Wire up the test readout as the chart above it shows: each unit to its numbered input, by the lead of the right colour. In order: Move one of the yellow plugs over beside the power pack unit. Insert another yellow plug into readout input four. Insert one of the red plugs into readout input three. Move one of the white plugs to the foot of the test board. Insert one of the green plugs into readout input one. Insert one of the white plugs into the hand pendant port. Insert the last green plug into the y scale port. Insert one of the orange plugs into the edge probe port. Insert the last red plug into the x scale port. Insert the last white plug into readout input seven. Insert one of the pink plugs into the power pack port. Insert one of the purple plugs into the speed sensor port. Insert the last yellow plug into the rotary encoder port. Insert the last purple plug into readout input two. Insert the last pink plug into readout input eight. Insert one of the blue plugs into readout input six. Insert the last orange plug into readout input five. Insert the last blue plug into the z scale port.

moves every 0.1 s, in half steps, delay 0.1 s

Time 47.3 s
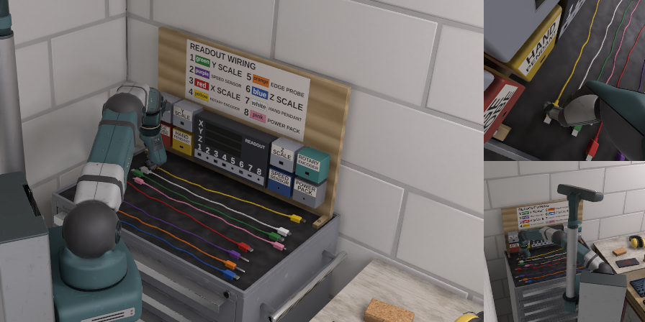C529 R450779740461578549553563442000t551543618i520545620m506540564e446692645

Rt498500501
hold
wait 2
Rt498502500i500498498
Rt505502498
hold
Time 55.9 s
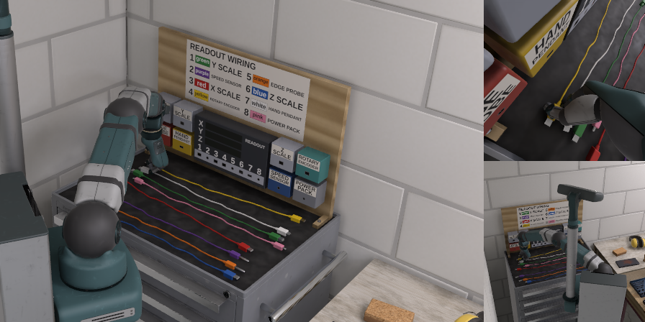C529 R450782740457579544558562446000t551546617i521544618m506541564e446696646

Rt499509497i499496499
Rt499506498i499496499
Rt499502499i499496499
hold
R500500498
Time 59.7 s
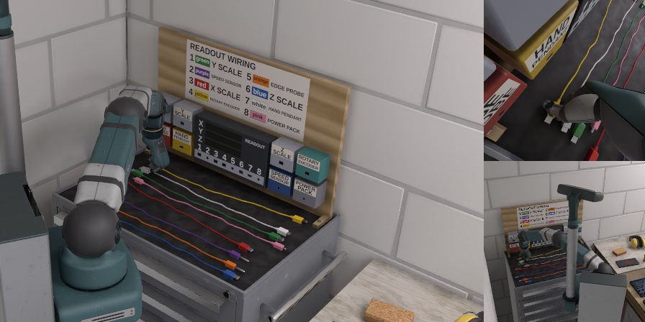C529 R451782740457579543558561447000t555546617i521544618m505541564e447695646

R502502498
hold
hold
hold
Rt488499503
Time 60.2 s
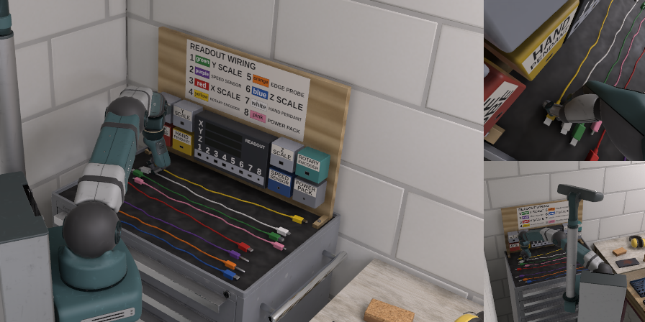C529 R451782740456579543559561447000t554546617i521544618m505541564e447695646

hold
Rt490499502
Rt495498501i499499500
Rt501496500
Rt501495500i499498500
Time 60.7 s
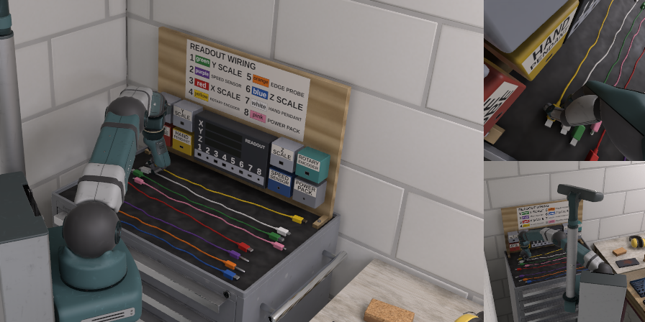C529 R451782740456579543559561447000t549543618i520543618m505541564e447695646

Rt501497500i500499500
Rt500501499
Rt500507498i501501500
hold
hold
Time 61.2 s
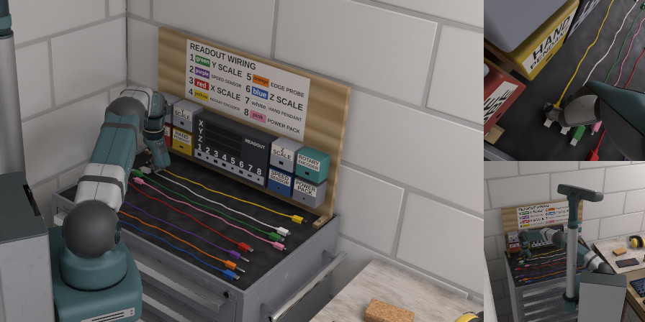C529 R451782740456579543559561447000t551545616i520543618m505541564e447695646

hold
hold
hold
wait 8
R500498500
R500494500
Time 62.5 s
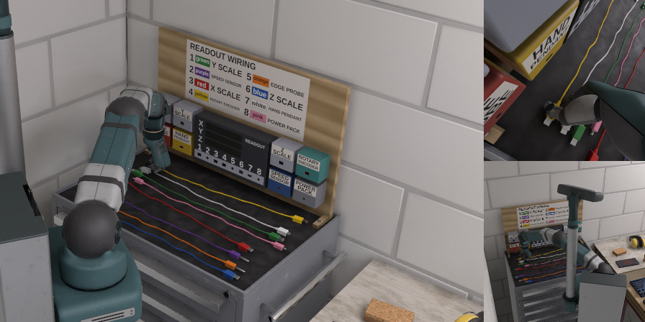C529 R451782740456579543559561447000t552545616i521543618m505541564e447695646

R500490500
R500486500
R500486500
R500486498
R500486496
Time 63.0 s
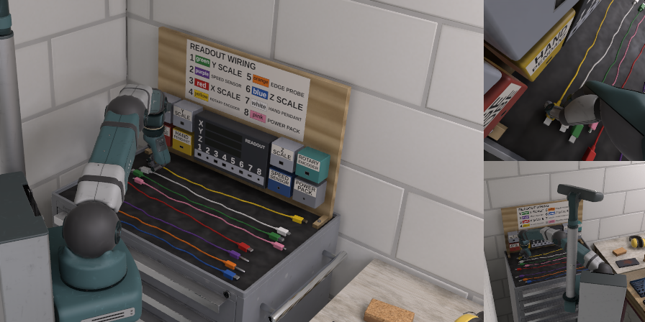C529 R451779740456579543559561447000t552546616i521544618m505541564e447693645

R499486494
R499488494498500500500
R497490494
R497490492498500500500
R497490490498500500500
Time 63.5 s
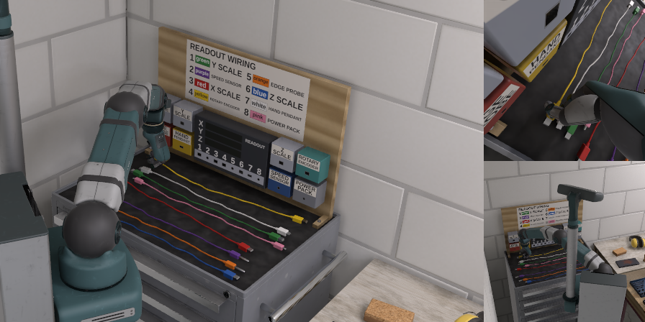C529 R451776738456579542558561446000t552546616i521544618m505541564e447690644

R497492492498500500500
R499494496498500500500
R500498498
R500500498
hold
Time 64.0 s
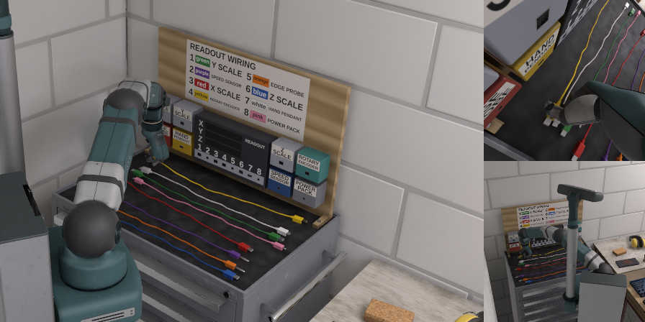C529 R450775737456580541558560446000t552546616i521544618m505541564e447689643

hold
R498486498500498500500
R497470494500496500500
R494454487500494500500
R490442483500494500500
R487440478500492500500
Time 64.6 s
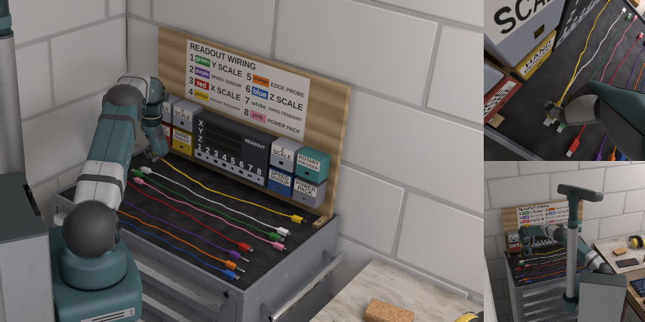C529 R449767735455580540560560448000t552546616i521544618m505541564e446682640

R483440474500490500500
R480444469498488500500
R476448465498486500500
R475456461500484500500
R473464456500484500500
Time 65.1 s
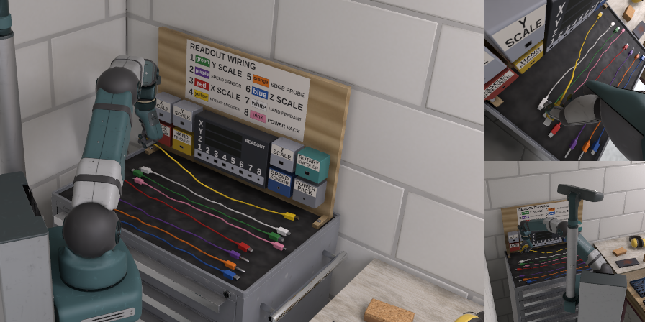C529 R444752726451580535565560454000t552546616i521544618m505541564e443668632

R472470450498484500500
R472474446498482500500
R472478446500482500500
R472480446500482500500
R475482444498482500500
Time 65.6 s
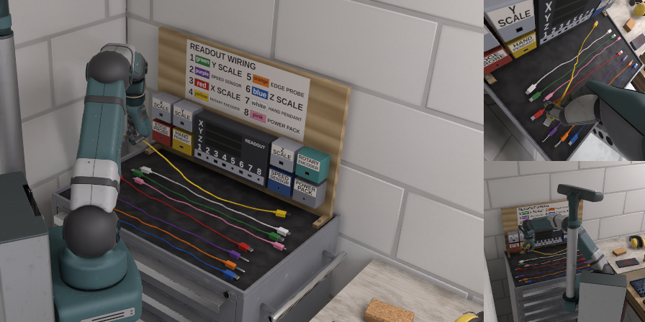C529 R436745712446580527572560466000t552546616i521544618m505541564e440655620

R475482442498482500500
R477482443498480500500
R479482443498480500500
R483484441498482500500
R487486440500482500500
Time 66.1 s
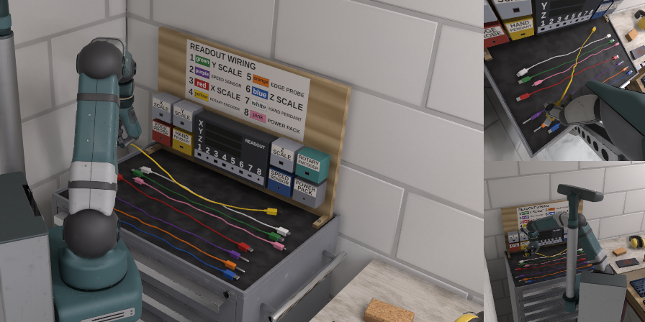C529 R430741696442580517577560478000t552546616i521544618m505541564e439646607

R492486437500482500500
R495486439498484500500
R498490449498488500500
R500494466500490500500
R500496482
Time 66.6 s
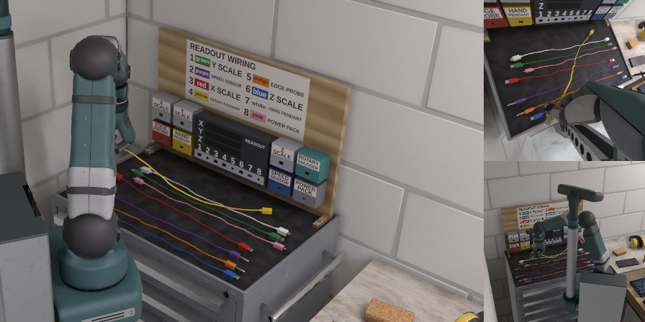C529 R428737680440580508579560490000t552546616i521544618m505541564e439640594

R501498494498498500500
R500500500
hold
hold
hold
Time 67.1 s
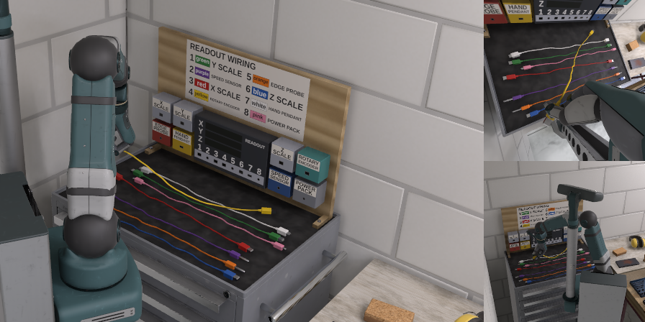C529 R428737679440580507579560490000t552546616i521544618m505541564e439640594

R502496486500496500500
R503492472500492500500
R504490454500486500500
R505486442500480500500
R508486438500478500500
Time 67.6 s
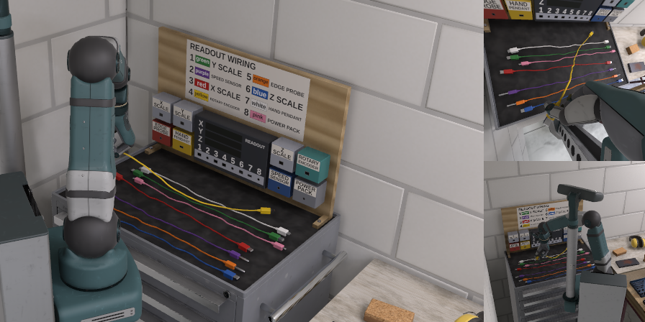C529 R429735670440580501580560499000t552546616i521544618m505541564e439638586

R510486439500476500500
R514486437500476500500
R516488437498474500500
R518488438498474500500
R520488440500472500500
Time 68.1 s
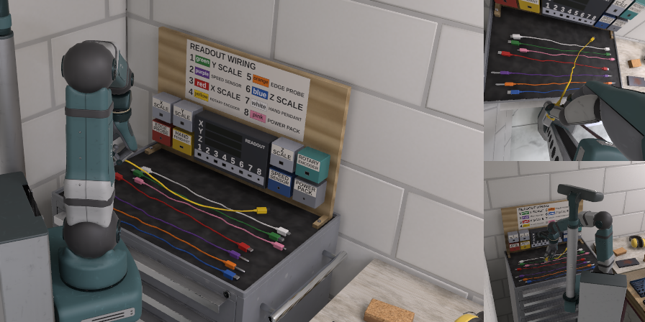C529 R433731651442580486578560519000t552546616i521544618m505541564e440635570

R521488442500472500500
R523490442498472500500
R527492443498470500500
R527492445500470500500
R524494457500474500500
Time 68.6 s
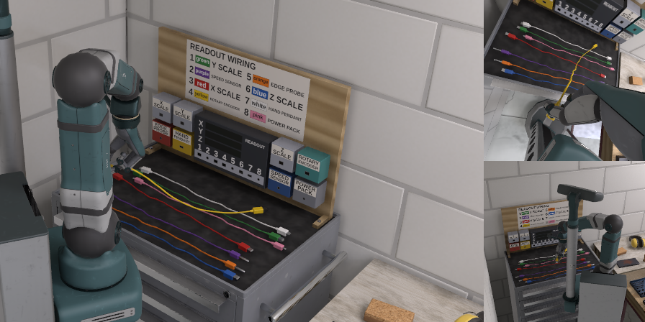C529 R440729636447580472571560538000t552546616i521544618m505541564e439635555

R518496470498482500500
R510498485498490500500
hold
hold
hold
hold
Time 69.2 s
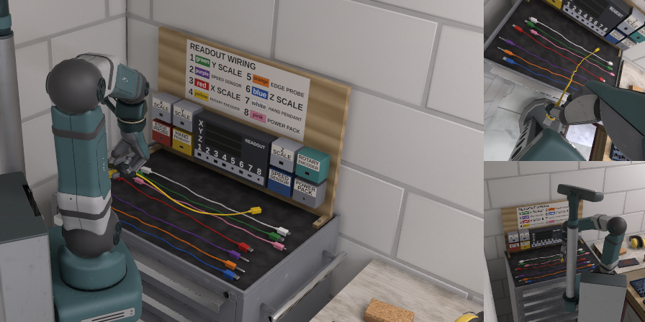C529 R443728632450580467567560544000t552546616i521544618m505541564e438636552

hold
R515498494500492500500
R532498488500484500500
R549498482500476500500
R561498477500468500500
R565498476500466500500
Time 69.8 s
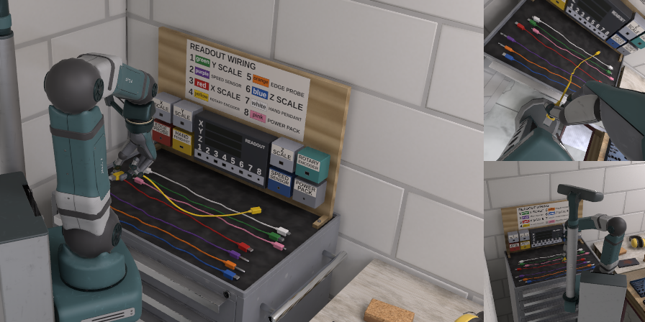C529 R451728629455580460560560552000t552546616i521544618m505541564e436636553

R565498476500464500500
R563496478500464500500
R563496480500464500500
R561498481500464500500
R558500485500464500500
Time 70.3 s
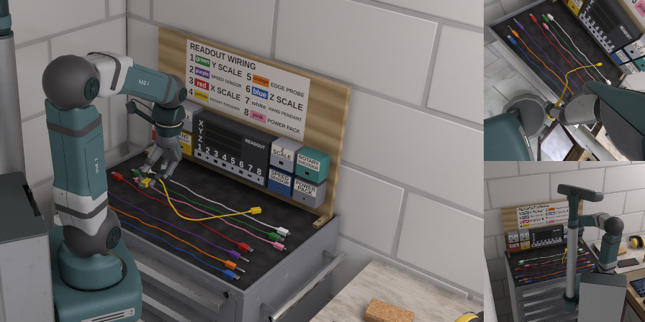C529 R471727622472580447537560570000t552546616i521544618m505541564e435635557

R558500489500464500500
R556500491500464500500
R551498492500464500500
R549500494500464500500
R549500496500464500500
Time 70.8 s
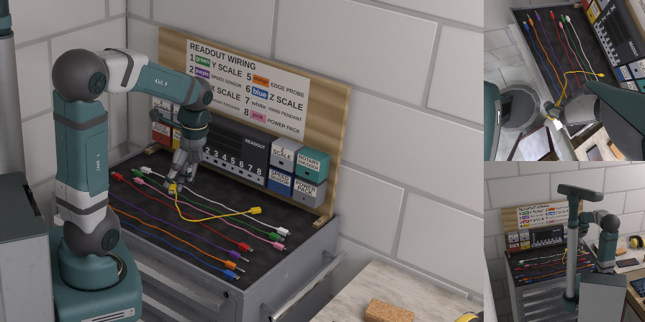C529 R485727619489580441514560578000t552546616i521544618m505541564e439635563

R549500496500464500500
R547500496500464498500
R547500498502464498500
R547502498500464500500
R546502500500464500500
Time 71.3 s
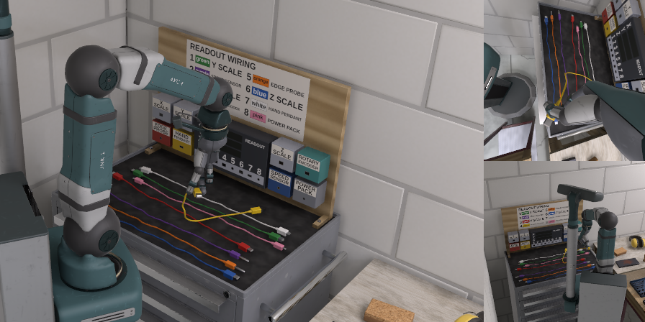C529 R499727618509580441488560579000t552546616i521544618m505541564e444635569

R544502501500466500500
R542502501500466500500
R542502501500464500500
R542504503500464500500
R539504507500464500500
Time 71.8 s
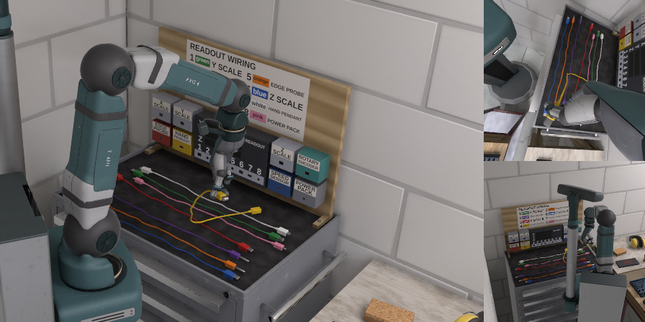C529 R511728619528580447462560570000t552546616i521544618m505541564e450636574

R533504508500468500500
R520500504500480498500
R506500501
hold
R500500500500500500500
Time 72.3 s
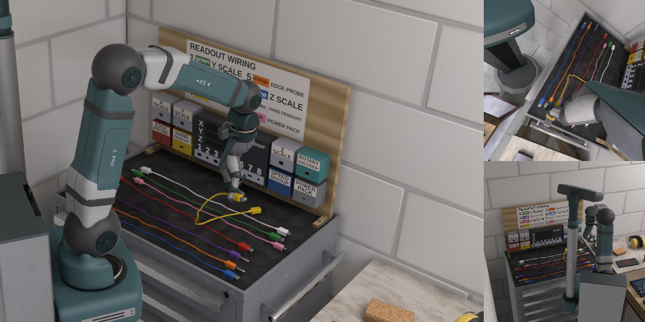C529 R518729621538580453450560562000t552546616i521544618m505541564e453637576

R502500502500498500500
R513500506500486500500
R525502509500472500500
R529504514500466500500
R526506517500464500500
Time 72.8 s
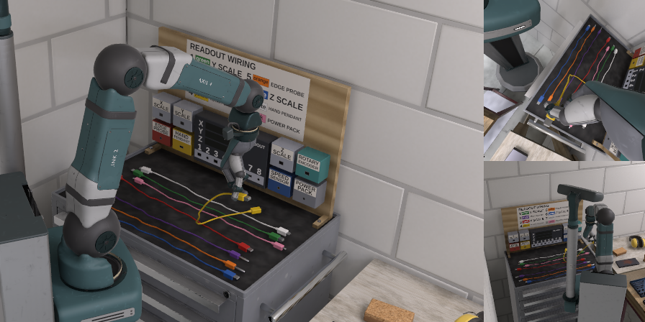C529 R521729622544580459441560554000t552546616i521544618m505541564e455637578

R522504519500464500500
R520506521500464500500
R519508523500464498500
R517510522500464498500
R519510523500464500500
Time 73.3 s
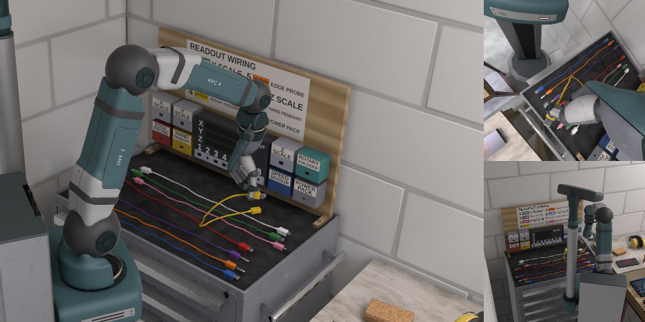C529 R528731629555580476427560532000t552546616i521544618m505541564e459639582

R519512523500466500500
R519514523500466500500
R519516525500464500500
R521516525500464498500
R523518527500466498500
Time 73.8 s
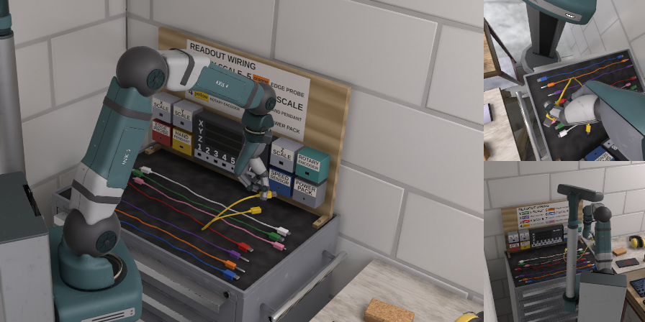C529 R534735637560580498420560503000t552546616i521544618m505541564e464642586

R523518529500466500500
R524518531500464500500
R526516535500464500500
R525516539500466498500
R524520549500466498500
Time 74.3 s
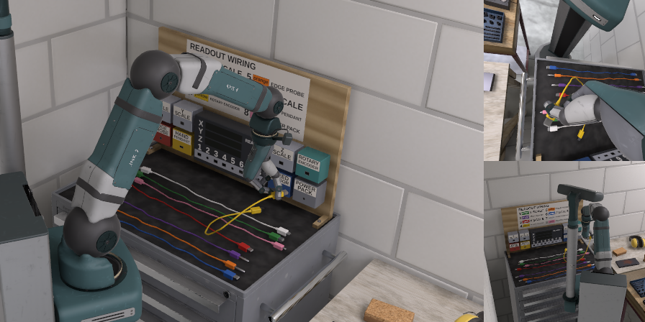C529 R540739646558580515423560479000t552546616i521544618m505541564e471646593

R525522558500464500500
R524522565500466500500
R522520565500468498500
R518516553502474498500
R511510538500482498500
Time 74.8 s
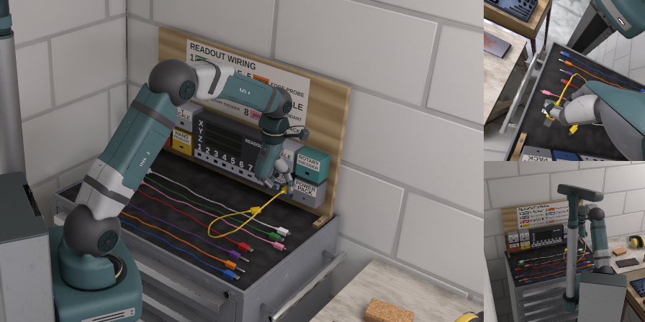C529 R546745663550580533433560456000t552546616i521544618m505541564e478655603

R505504521
hold
hold
R500500498500498500500
hold
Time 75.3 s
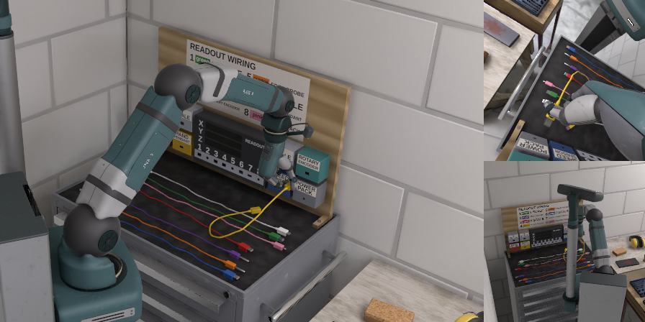C529 R547746667549580536436560453000t552546616i521544618m505541564e479656605

R500500500500500500500
hold
R500500498
hold
hold
hold
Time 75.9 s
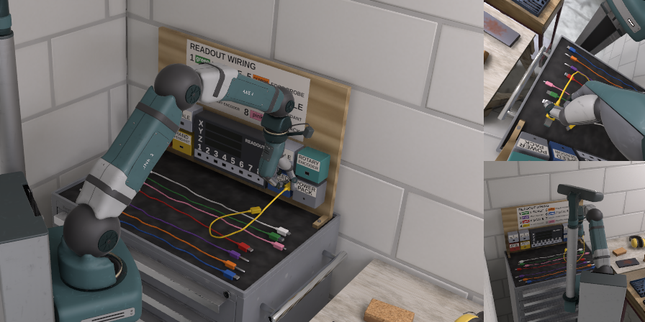C529 R547746667548580536436560452000t552546616i521544618m505541564e479656605

R503500506
R506500513498500502500
R512500520495498505500
R515500524493498505500
R517500526493498505500
R517500526493498505500
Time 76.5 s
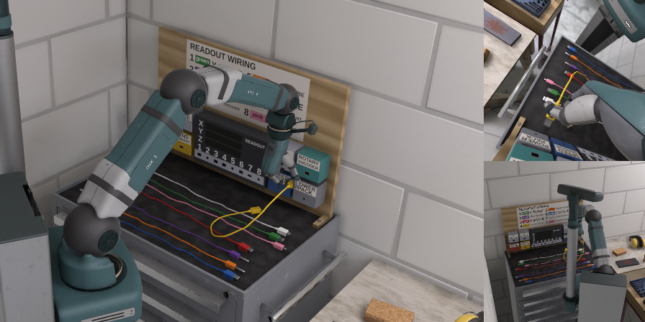C529 R549746671545583533434556450000t552546616i521544618m505541564e484663610

R517500526495498505500
R515500526495498505500
R513500522496498503500
R510500515498498504500
hold
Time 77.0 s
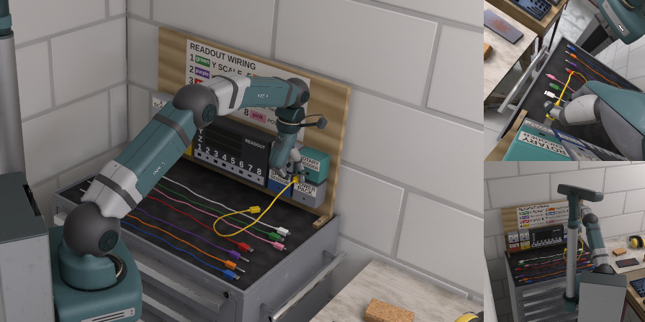C529 R553746678540587530433550445000t552546616i521544618m505541564e489674617

R500498502500500500500
R500498500
hold
hold
hold
